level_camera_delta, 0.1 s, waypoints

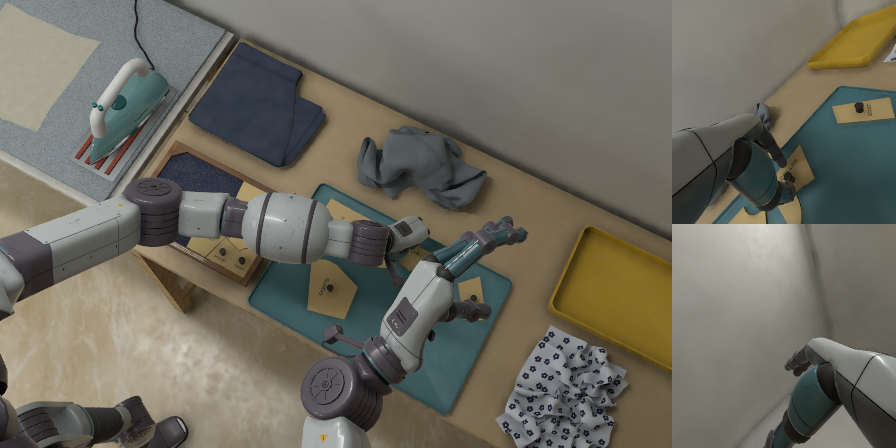R 211 914 281, 88 31 36, 9 -85 51, 119, tips 21 -14 152, 30 130 154, 6 130 154. L 176 1647 561, 0 100 0, -76 0 -66, 13, tips 21 -35 154, 23 -83 155, 9 -55 93. Camera 2489, 1 93 36, 100 -1 0

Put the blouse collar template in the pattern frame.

R500500501500499501500t500500500i500500500m500500500 L500507501500500500495t500497500i500503500m500500500
